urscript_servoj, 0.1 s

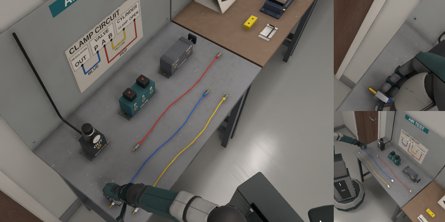R joints 65 1 134 8 8, 259 -390 16, 8 2 -100, 32 -95 1, 20, tips 15 30 124, 21 64 125, 4 66 126. Torso joints 482. Base. Camera 286 31 1238, -29 -45 -85, -83 55 -1
servoj([1.1427, 0.0123, 2.3388, 0.1355, 0.1310])
rq_move(203)
set_thumb([0.015, 0.030, 0.124])
set_index([0.021, 0.064, 0.125])
set_middle([0.004, 0.066, 0.126])
set_torso([0.482])
set_base([0.000, 0.000, 0.0000])

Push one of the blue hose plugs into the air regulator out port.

servoj([1.1417, 0.0140, 2.3421, 0.1361, 0.1334])
rq_move(226)
set_thumb([0.015, 0.034, 0.124])
set_index([0.021, 0.060, 0.125])
set_middle([0.004, 0.060, 0.126])
